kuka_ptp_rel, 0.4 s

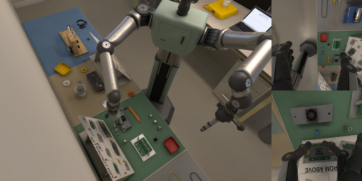R joints 86 19 -107 62 -72 5 81, 634 -161 983, 0 0 -100, 59 81 0, 28, tips 0 -24 145, 23 102 129, 0 22 146, -23 103 129. L joints 144 35 -144 85 -79 43 -96, 561 367 1325, 0 -1 -100, 77 -63 0, 126, tips 0 76 145, 23 -74 147, 0 -74 147, -23 -74 147. Torso joints 899. Base. Camera 1074 82 2160, -52 -15 -84, -39 92 8

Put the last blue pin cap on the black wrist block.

R: PTP_REL {A1 -2.02, A2 -1.84, A3 -0.93, A4 -3.62, A5 1.70, A6 0.06, A7 -1.86}
R: GRIP(28.3)
L: PTP_REL {A1 -0.32, A2 -0.17, A3 -0.20, A4 -0.59, A5 0.09, A6 0.17, A7 -0.40}
